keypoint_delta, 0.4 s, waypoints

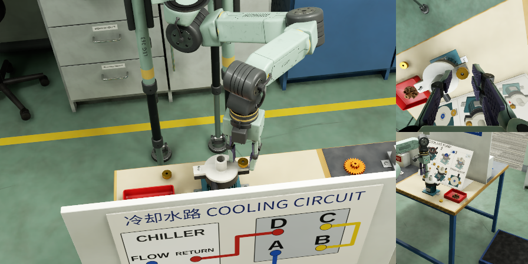R 58 986 822, 0 100 0, 95 0 -31, 40. Camera 1115, -4 73 68, 100 5 0

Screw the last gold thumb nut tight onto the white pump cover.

R469469507501500461501500537
